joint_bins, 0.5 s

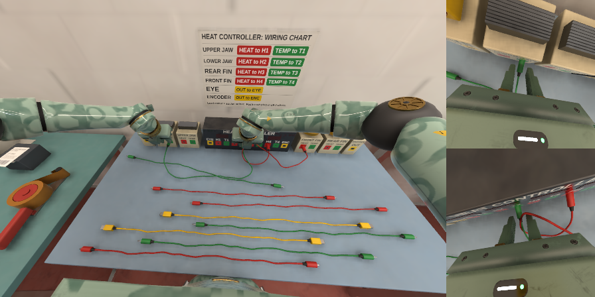R joints 97 14 -113 80 -132 70 -120, 597 -62 75, 43 -1 -90, -2 -100 0, 23. L joints 102 44 -121 89 -123 53 -135, 603 287 73, 44 0 -90, 3 -100 2, 23. Torso joints 349. Base. Camera 141 5 535, 68 4 -73, 6 -100 0

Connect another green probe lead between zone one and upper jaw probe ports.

146 131 125 155 120 174 187 71 145 137 125 147 108 165 175 69 128 128 128 128
